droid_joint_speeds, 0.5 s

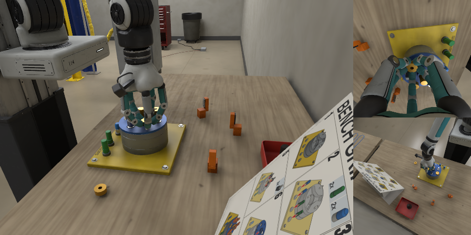R joints 27 21 126 2 33 -149, 434 -184 110, 1 2 -100, -50 87 1, 20, tips 0 -17 148, 16 -5 146, 10 15 147, -11 16 147, -17 -5 147. Torso joints 755. Base. Camera 626 -696 392, -19 87 -46, 98 20 -4

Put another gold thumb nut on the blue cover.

[0.00, 0.03, 0.00, 0.00, -0.03, 0.00, 0.95, 0.002, -0.035, 0.019, 0.033, -0.016, 0.020, 0.024, 0.038, 0.027, -0.023, 0.044, 0.029, -0.044, -0.013, 0.028, 0.000, 0.000, 0.000, 0.000]
